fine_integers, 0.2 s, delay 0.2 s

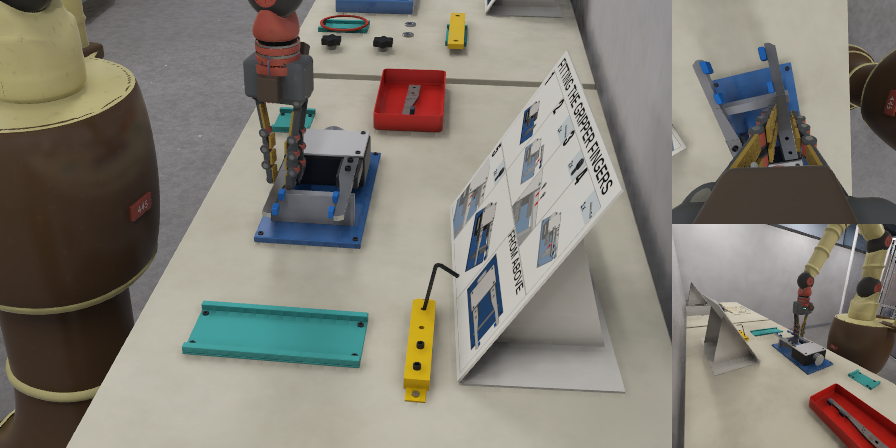R 463 4 80, 0 -2 -100, -100 -6 0, 21. Base. Camera 984 -1097 691, -32 80 -50, 93 36 -1
46325,420,7959,22752,-21456,301,2111,0,0,0

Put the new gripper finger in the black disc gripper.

46291,457,7818,22744,-21448,299,3627,-2,9,3
